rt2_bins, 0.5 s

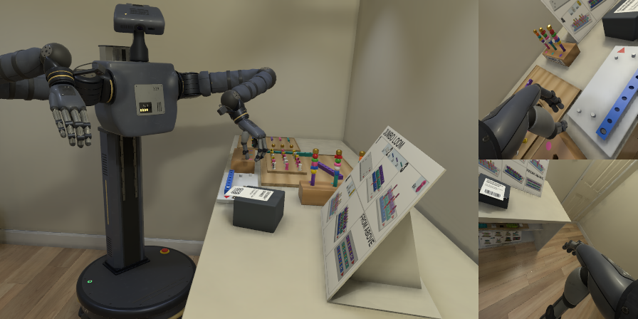R 415 -400 207, 0 0 -100, 98 -18 0, 96, tips 15 -30 113, 21 123 113, 4 124 114, -13 124 110, -29 118 91. L 477 196 80, 0 0 -100, -95 -32 0, 23, tips 15 -28 125, 23 -65 126, 7 -66 125, -10 -40 66, -21 -39 59. Base. Camera 1311 -761 410, -66 70 -26, 72 69 4

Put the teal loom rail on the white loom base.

0 128 128 128 128 128 128 0 128 128 128 128 128 128 128 128 128 128 128 128 128 128 128 106 218 127 128 127 60 195 128 128 128 128 128 128 128 128 128 128 128 128 128 128 128 128 128 128
